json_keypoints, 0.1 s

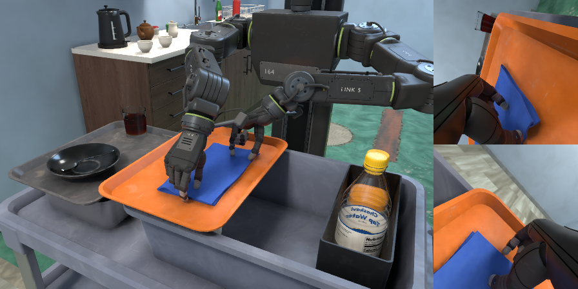R 717 3 916, -4 -4 -100, 100 4 -4, 20, tips 13 16 104, 13 62 105, 6 36 62, -8 34 56, -18 32 50. L 527 26 917, 50 0 -86, 0 100 -1, 21, tips 13 -16 105, 13 -62 105, 5 -37 62, -8 -34 55, -17 -33 50. Camera 1193 320 1291, -79 -43 -43, -48 88 0
{"right": {"points": [721.4, 7.3, 1035.8, 697.1, 2.3, 916.7, 737.3, 3.9, 915.2], "thumb": [12.5, 16.3, 104.5], "index": [12.6, 62.0, 105.1], "middle": [5.6, 36.3, 61.8], "ring": [-7.9, 34.0, 55.7], "little": [-17.8, 32.4, 49.9]}, "left": {"points": [466.4, 26.3, 1020.7, 527.0, 46.2, 917.1, 527.1, 5.7, 917.3], "thumb": [12.8, -16.3, 104.6], "index": [12.5, -62.2, 105.3], "middle": [5.3, -36.6, 62.3], "ring": [-8.0, -34.1, 55.4], "little": [-17.4, -33.0, 49.9]}}

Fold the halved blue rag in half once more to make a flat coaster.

{"right": {"points": [721.8, 7.4, 1036.2, 697.4, 2.3, 917.2, 737.2, 3.9, 915.6], "thumb": [12.6, 16.9, 104.5], "index": [12.5, 62.1, 105.4], "middle": [5.5, 36.4, 61.9], "ring": [-8.0, 34.0, 55.9], "little": [-17.4, 33.3, 49.1]}, "left": {"points": [466.9, 26.5, 1020.3, 527.2, 46.1, 916.4, 527.3, 6.0, 916.7], "thumb": [15.4, -15.7, 104.8], "index": [13.5, -61.3, 105.3], "middle": [5.3, -36.7, 62.1], "little": [-17.2, -33.0, 50.0]}}
